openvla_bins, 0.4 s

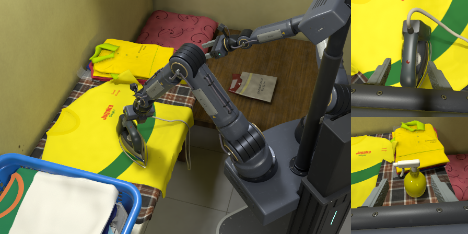R 121 -296 2073, -81 16 57, 30 -71 63, 78. L -172 20 1866, -31 44 84, 89 -16 42, 66. Camera 1549, -4 -67 -74

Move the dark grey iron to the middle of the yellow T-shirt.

128 128 128 128 128 128 181 121 149 154 129 128 128 122
